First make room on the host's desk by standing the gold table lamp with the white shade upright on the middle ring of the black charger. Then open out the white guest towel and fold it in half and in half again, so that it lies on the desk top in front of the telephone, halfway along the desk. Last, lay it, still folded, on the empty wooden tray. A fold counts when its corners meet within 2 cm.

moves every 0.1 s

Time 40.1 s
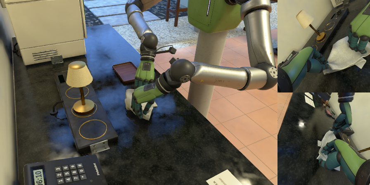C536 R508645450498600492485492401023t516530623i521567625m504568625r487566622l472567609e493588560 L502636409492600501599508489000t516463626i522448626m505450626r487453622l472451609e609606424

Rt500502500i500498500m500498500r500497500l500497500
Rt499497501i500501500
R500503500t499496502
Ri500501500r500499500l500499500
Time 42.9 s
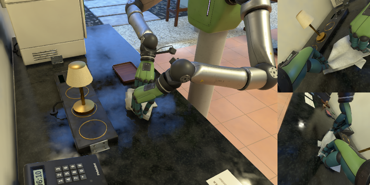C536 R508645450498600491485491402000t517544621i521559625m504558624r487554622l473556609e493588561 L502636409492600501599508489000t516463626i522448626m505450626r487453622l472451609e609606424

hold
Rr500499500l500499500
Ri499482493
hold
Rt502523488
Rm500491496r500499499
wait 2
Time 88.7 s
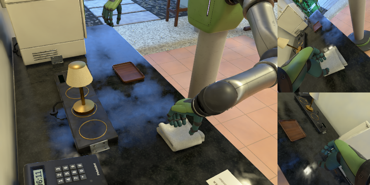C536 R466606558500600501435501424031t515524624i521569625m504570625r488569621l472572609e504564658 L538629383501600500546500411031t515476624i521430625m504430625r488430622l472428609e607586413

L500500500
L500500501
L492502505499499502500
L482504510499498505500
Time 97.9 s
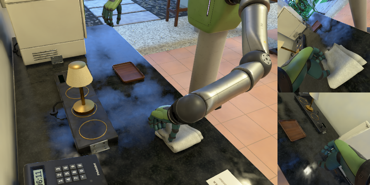C536 R466606558500600501435501424031t515524624i521569625m504570625r488569621l472572609e504564658 L523640389494600502537503407047t515484625i521422625m504422625r487427622l472423610e594591417

L500489503t500501500i500501500m500501500
L504483499500499500500t500499500r500497500
L510480494501498499500t500498500
L522482484501497498500
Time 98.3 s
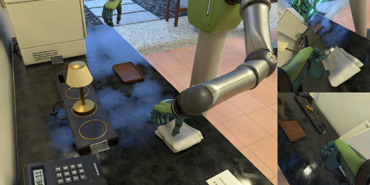C536 R466606558500600501435501424031t515524624i521569625m504570625r488569621l472572609e504564658 L526633387495600502538504408045t515483625i521424625m504423625r488423621l473421609e597589415

L531486476501495497500
L530490477502495497500
L523493482501496498500
L512496491
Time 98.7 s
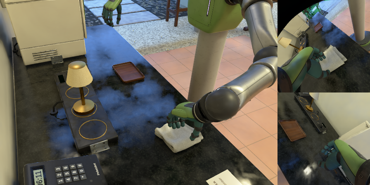C536 R466606557500600501435501424031t515524624i521569625m504570625r488569621l472572609e504564658 L537629379498600503544504410044t515483625i521424625m504423625r488423621l473421609e602585413

L505499497
L501500500500500499500
hold
hold
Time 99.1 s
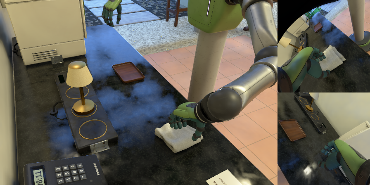C536 R466606558500600501435501424031t515524624i521569625m504570625r488569621l472572609e504564658 L538628378499600503545503411044t515483625i521424625m504423625r488423621l473421609e603585413

L498501510501500501500
L496502522502500501500e515506501
L494502535503500501500
L493503544505500502500
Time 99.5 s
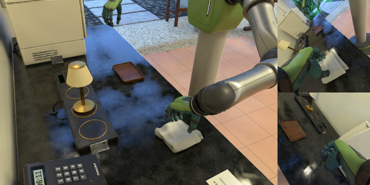C536 R466606557500600501435501424031t515524624i521569625m504570625r488569621l472572609e504564658 L536629387498600505545506411044t515483625i521424625m504423625r488423621l473421609e608587413

L492503548505500503500
L492504548505500502500
L492510546504500501500
L492516540503500501500
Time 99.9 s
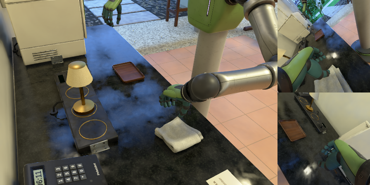C536 R466606558500600501435501424031t515524624i521569625m504570625r488569621l472572609e504564658 L532633410495599512544513411044t515483625i521424625m504423625r488423621l473421609e616593416

L495517527
L497516514
L499515505
L501515502
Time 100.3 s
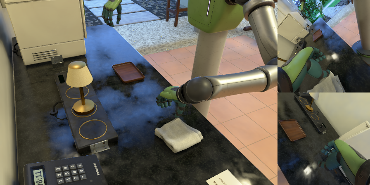C536 R466606558500600501435501424031t515524624i521569625m504570625r488569621l472572609e504564658 L531640416495599513544514411044t515483625i521424625m504423625r488423621l473421609e618597418

L501515501
L500514500
L500508500
L501503500
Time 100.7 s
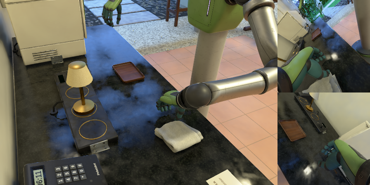C536 R466606558500600501435501424031t515524624i521569625m504570625r488569621l472572609e504564658 L532644416495599513544514411044t515483625i521424625m504423625r488423621l473421609e617599419

hold
hold
hold
L503501501t501500500
L506502502
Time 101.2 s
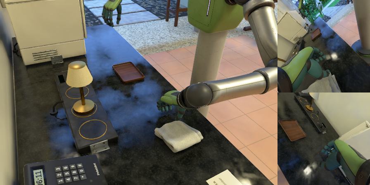C536 R466606558500600501435501424031t515524624i521569625m504570625r488569621l472572609e504564658 L532644416495599513544514411044t514482624i521424625m504423625r488423621l473421609e618599419

L507502502
L507501502
hold
Lt502501500
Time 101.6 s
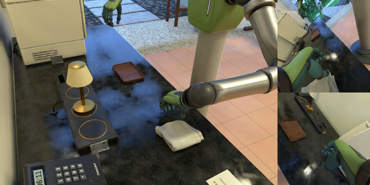C536 R466606558500600501435501424031t515524624i521569625m504570625r488569621l472572609e504564658 L535644417495599512544513411043t514482624i521424625m504423625r488423621l473421609e621598419

hold
Lt502502500
Lt502502500
hold
L500500500t502502500
L500491501
L500480501
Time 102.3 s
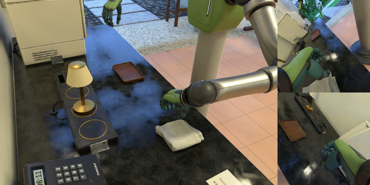C536 R466606557500600501435501424031t515524624i521569625m504570625r488569621l472572609e504564658 L535641417495599513544514411045t516484624i521424625m504423625r488423621l473421609e621598419

L500473498
L501472492t499499500
L502480476498499500500
L504489458497498499500
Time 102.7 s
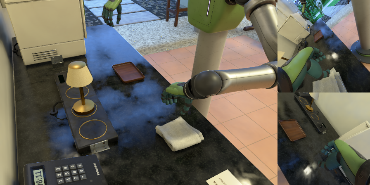C536 R466606558500600501435501424031t515524624i521569625m504570625r488569621l472572609e504564658 L535632410495599511545512412044t516483624i521424625m504423625r488423621l473421609e621593417

L506494449497498498500
L506495447496498498500
L505495447496498499500
L505496448496499499500
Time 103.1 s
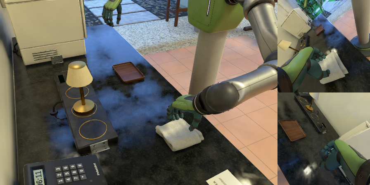C536 R466606558500600501435501424031t515524624i521569625m504570625r488569621l472572609e504564658 L538629387496600506548507413044t516483624i521424625m504423625r488423621l473421609e612589414

L504497459496499498500
L503498471
L501499485
hold
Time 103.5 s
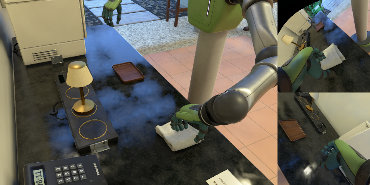C536 R466606557500600501435501424031t515524624i521569625m504570625r488569621l472572609e504564658 L539628376498600504549505413044t516483624i521424625m504423625r488423621l473421609e604585412

hold
hold
L499501510498499500500t499498500i500502500m500502500r500503500l500503500
L497501522497499500500t499496500i500504500m500505500r500505500l500505500
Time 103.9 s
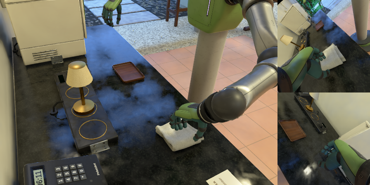C536 R466606557500600501435501424031t515524624i521569625m504570625r488569621l472572609e504564658 L539629378498600502549503413044t515482624i521424625m504424625r488424621l473422609e606586413

L496501536497499499500t500496500i500504500l500505500e530507502
L494502546496498499500t500496500i500504500m500505500r500504500l500504500
L494505551496498500500t500497500i500503500
L494507550497498500500t501494499i500503500
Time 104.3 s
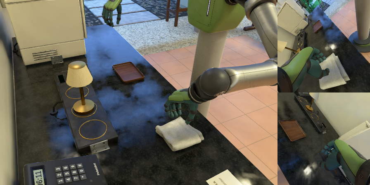C536 R466606558500600501435501424031t515524624i521569625m504570625r488569621l472572609e504564658 L536630398499600495551496414033t515477624i521430625m504430625r488429621l473427609e619588414

L496513538498499500500t500500501i500501500
L498519526t500496500i500502500m500501500
L499519513t501489498i500506499m500504499
L499517505t500501500i500499500m500499500
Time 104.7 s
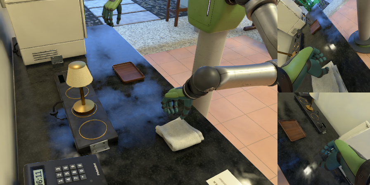C536 R466606558500600501435501424031t515524624i521569625m504570625r488569621l472572609e504564658 L535637408499600493552495415026t515472624i521432625m504431625r488430621l473427609e623591416

L500515501m500499500
L500514500t499507501i500496501
L500508500
hold
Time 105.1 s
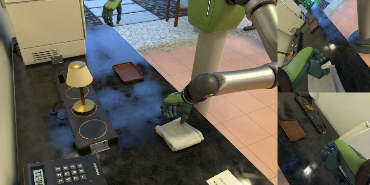C536 R466606558500600501435501424031t515524624i521569625m504570625r488569621l472572609e504564658 L535642408499600494552495415031t515476624i521430626m504431625r488430621l473427609e623593417

hold
L500501500499500499500
L499503500
L499503500498500499500
L499503500498500499500t500501501
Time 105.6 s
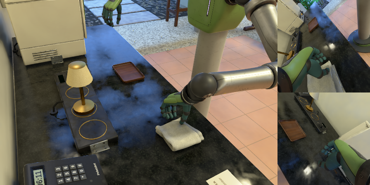C536 R466606558500600501435501424031t515524624i521569625m504570625r488569621l472572609e504564658 L535643408500600492552493415031t515476624i521430626m504431625r488430621l473427609e623593417

hold
hold
hold
L501501498t499496500i500503500m500502501r500503500l500503500
L502501497t500494500i500506500m500504501r500505500l500505500
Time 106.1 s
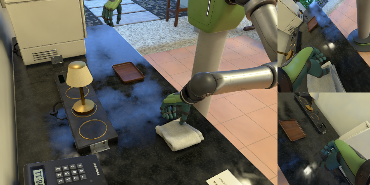C536 R466606558500600501435501424031t515524624i521569625m504570625r488569621l472572609e504564658 L535643408501600491552492415030t515475625i521430626m504431625r488430621l473428609e622593417

L502500497t500494500m500505500l500505500
L502500496t500495500i500506500m500506500r500505500l500505500
L502501496t500494500i500506500m500506500r500505500l500505500
L502501497t499495500i500506500m500505500r500505500l500505500
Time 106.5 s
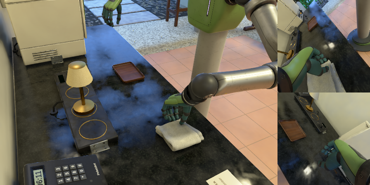C536 R466606558500600501435501424031t515524624i521569625m504570625r488569621l472572609e504564658 L536643406501600491552492415015t516468625i521438626m504438626r488437622l473435609e623593417

L502501498t499495500i500506500m500506500r500505500l500505500
L501501498t499494500i500506500m500506500r500505500l500505500
Lt500494500i500507500m500506500r500505500l500505500
L500501499t500493499i500507499m500506499r500505500l500505500
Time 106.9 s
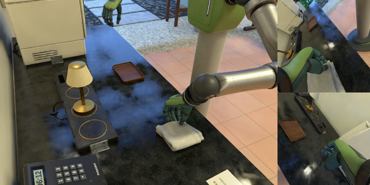C536 R466606558500600501435501424031t515524624i521569625m504570625r488569621l472572609e504564658 L537643405501600491552492415006t515464625i521443626m504443626r488442622l473440609e623593417

Lt500491499i500509498m500507499r500505500l500505500
Lt500495499i500509498m500507499r500505500l500505500
Li500504499m500507499r500505500l500505500
Lt500488496i499507497m500504497r500506500l500506500
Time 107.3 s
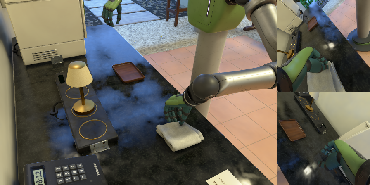C536 R466606558500600501435501424031t515524624i521569625m504570625r488569621l472572609e504564658 L537643405501600491552492415002t515464626i522447626m504447627r488448622l472446609e623593417

Lt502473490i498513495m501507496
Lt504461483i498519492m501510494
Lt505459480i498520491m501511494
hold
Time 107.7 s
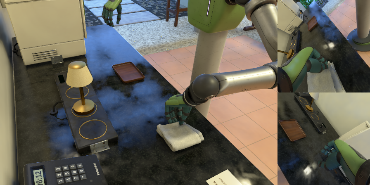C536 R466606558500600501435501424031t515524624i521569625m504570625r488569621l472572609e504564658 L537643405501600491552492415000t515462626i521448626m503448626r488453622l473451609e623593417

Lt505460480
L501496499i498521490
L503488497
L506482494
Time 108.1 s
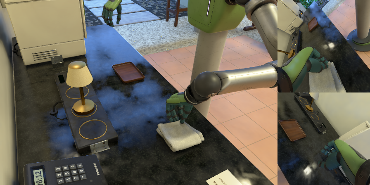C536 R466606558500600501435501424031t515524624i521569625m504570625r488569621l472572609e504564658 L538639404501600491552492415000t516461626i522447626m503448626r488453622l473451609e624592416

L509481491
L510482489
L511483488
L508489491
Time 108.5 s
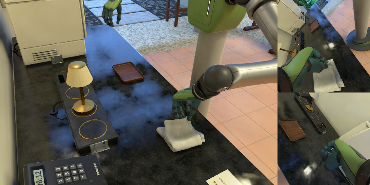C536 R466606557500600501435501424031t515524624i521569625m504570625r488569621l472572609e504564658 L542632400501600491552492415000t516461626i522447626m503448626r488453622l473451609e627587414

hold
hold
L500500500
hold
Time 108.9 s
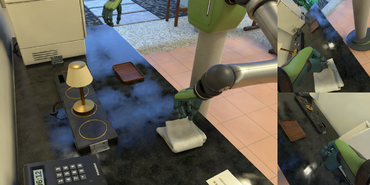C536 R466606558500600501435501424031t515524624i521569625m504570625r488569621l472572609e504564658 L542631399501600491552492415000t516461626i522447626m503448626r488453622l473451609e627586414

hold
hold
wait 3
L498507503
L496514506
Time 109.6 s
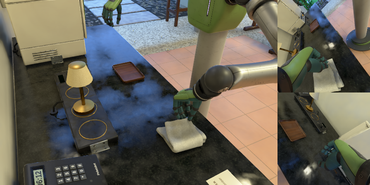C536 R466606558500600501435501424031t515524624i521569625m504570625r488569621l472572609e504564658 L542633400501600491552492415000t516461626i522447626m503448626r488453622l473451609e627587414

L496517507
L496515506
L497514505
L497513504
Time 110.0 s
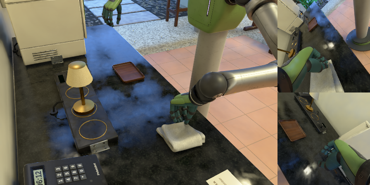C536 R466606557500600501435501424031t515524624i521569625m504570625r488569621l472572609e504564658 L540640403501600491552492415000t516461626i522447626m503448626r488453622l473451609e626590416

L498508503
hold
hold
hold
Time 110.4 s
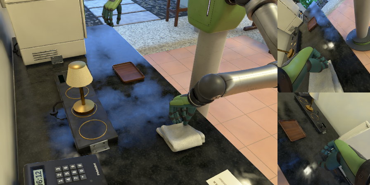C536 R466606558500600501435501424031t515524624i521569625m504570625r488569621l472572609e504564658 L540641403501600491552492415000t516461626i522447626m503448626r488453622l473451609e626591416

L500500501t504462481l500499500
L499500503t502475489i498511495m502502497r499493501l498494501
L499499503t500501497i499492499m501486500r499480502l498482502
L499499503t499520499i499481500m501480500r499471501l499475500
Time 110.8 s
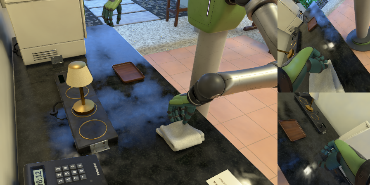C536 R466606558500600501435501424031t515524624i521569625m504570625r488569621l472572609e504564658 L540641404501600491552492415004t516461624i521443626m504441625r487441623l470440611e626591416

L499499503t499525500i500478499m500484500r500481499
L498499504t499523500i500482499m500485499r501492498l501491499
L498499503t500509499i500492499m500493499r501496499l501493499
L498497503t500501500i500498500m500496500
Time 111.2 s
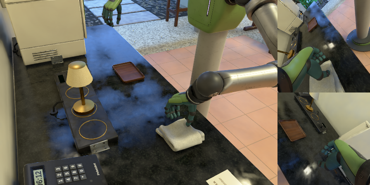C536 R466606558500600501435501424031t515524624i521569625m504570625r488569621l472572609e504564658 L539640405501600491552492415046t515484624i521423625m504424625r487425622l472424610e626591416

L499490503r500497500
L499482502i500501500
L499476497
L499474489
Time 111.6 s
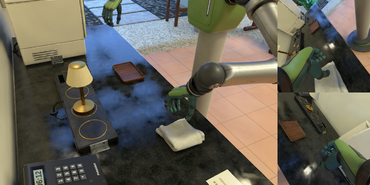C536 R466606558500600501435501424031t515524624i521569625m504570625r488569621l472572609e504564658 L538632405501600491552492415045t515483625i521424625m504423625r487423622l472421609e625589415

L500480472502501500500
L501489456505503501500
L501496448506504501500
L502501449506505501500
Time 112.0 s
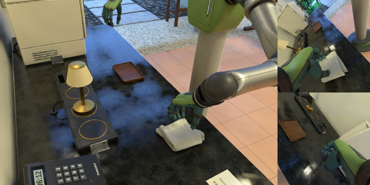C536 R466606557500600501435501424031t515524624i521569625m504570625r488569621l472572609e504564658 L539628387499600498548499412044t515483625i521424625m504423625r487423622l472421609e616588413

L501502457505504501500
L501502470503503501500
L501501485501502500500
L500501495
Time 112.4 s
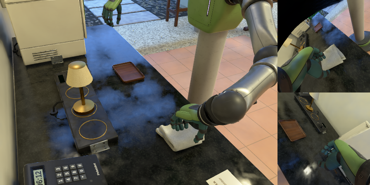C536 R466606557500600501435501424031t515524624i521569625m504570625r488569621l472572609e504564658 L539628376498600504545505411044t515483625i521424625m504423625r487423622l472421609e602584413

hold
hold
L501510506501502500500
L502520511502504501500
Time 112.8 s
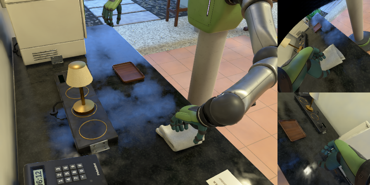C536 R466606558500600501435501424031t515524624i521569625m504570625r488569621l472572609e504564658 L540630377498600504543505410044t515483625i521424625m504423625r487423622l472421609e602585413

L502524512502504501500
L502524509502503501500
L501522506
L500518502
